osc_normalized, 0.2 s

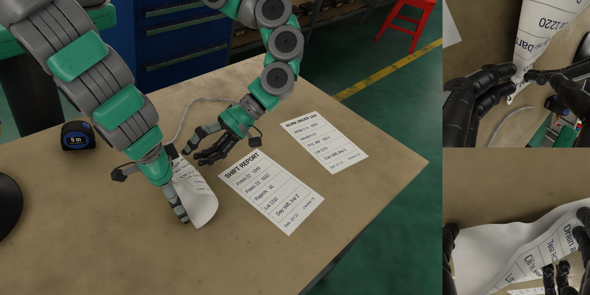R 786 -48 17, 14 35 -92, -90 43 3, 126, tips 0 -73 145, 12 72 146, -12 71 147. L 770 45 42, -22 -71 -67, -20 -64 74, 36, tips 0 46 146, 12 -8 146, -12 -7 146. Camera 1099 -372 602, -39 60 -70, 74 66 14

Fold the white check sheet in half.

[0.000, 0.000, 0.000, 0.000, 0.000, 0.000, -0.78, 0.000, 0.000, 0.000, 0.000, 0.000, 0.000, 0.000, 0.000, 0.000, -0.033, -0.002, 0.015, 0.046, -0.015, 0.027, 0.46, 0.000, -0.026, 0.000, 0.000, 0.000, 0.000, 0.000, 0.000, 0.000]
